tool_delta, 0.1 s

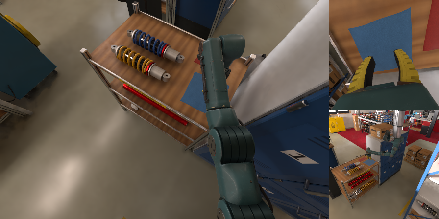R 205 575 343, 0 100 0, 46 0 89, 53. Base. Camera 1492, 0 93 36, 100 0 0

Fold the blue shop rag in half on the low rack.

R501500504500500500499 B500500500
